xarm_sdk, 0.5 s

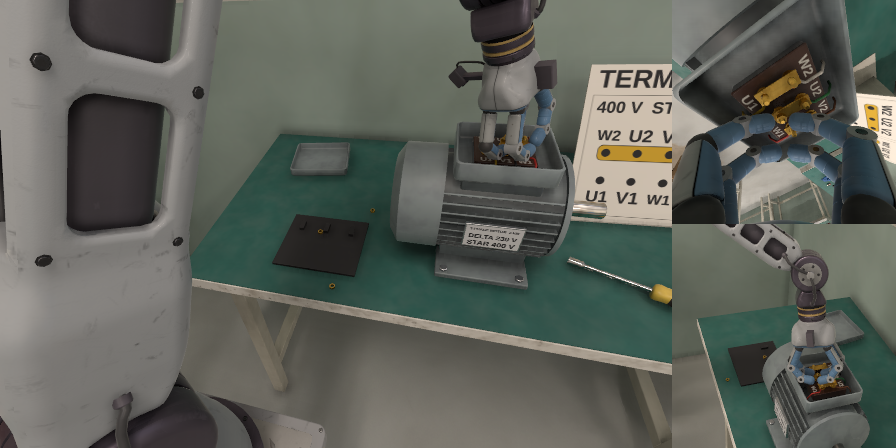R 797 -345 231, 6 -34 -94, 86 -46 22, 13, tips 18 -16 130, 18 13 131, -18 11 130, -18 -10 130. Base. Camera 275 -214 535, 70 23 -68, 25 -96 -7
arm.set_servo_cartesian([797.5, -345.4, 231.0, 166.9, 15.3, 58.2])
arm.set_gripper_position(87)
arm.move_thumb(18.4, -16.0, 130.5)
arm.move_index(18.4, 12.8, 131.0)
arm.move_middle(-18.4, 11.2, 129.6)
arm.move_ring(-18.4, -10.3, 129.7)
base.move(0.0, 0.0, 0.0)

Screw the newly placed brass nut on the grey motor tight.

arm.set_servo_cartesian([801.3, -346.5, 234.9, 167.0, 15.3, 70.1])
arm.set_gripper_position(80)
arm.move_thumb(18.4, -13.9, 130.5)
arm.move_index(18.4, 14.0, 131.0)
arm.move_middle(-18.4, 13.0, 130.6)
arm.move_ring(-18.4, -13.3, 130.7)
base.move(0.1, 0.0, 0.0)
